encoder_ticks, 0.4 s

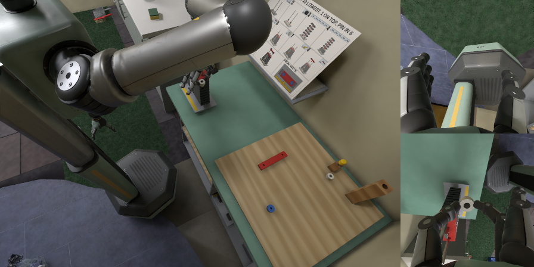R joints 117 36 -118 118 -71 14 -6, 449 -179 1109, 1 0 -100, -100 8 -1, 22, tips 0 -21 145, 23 86 142, 0 18 146, -23 82 144. L joints 0 27 -107 28 -1 7 -89, -22 363 471, -17 -12 -98, 96 -25 -13, 126, tips 0 76 145, 23 -74 147, 0 -74 147, -23 -74 147. Torso joints 857. Base. Camera 37 -636 1701, 34 38 -86, 76 -65 2
3381,2459,708,3393,1246,2208,1977,22,0,-21,145,23,86,142,0,18,146,-23,82,144,2053,2354,833,2369,2036,2133,1030,126,0,76,145,23,-74,147,0,-74,147,-23,-74,147,857,0,0,2048

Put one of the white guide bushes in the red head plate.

3442,2281,734,3268,1265,2336,1932,7,0,-13,142,23,89,139,0,6,142,-23,82,144,2054,2358,833,2376,2036,2129,1030,126,0,76,145,23,-74,147,0,-74,147,-23,-74,147,856,0,0,2048
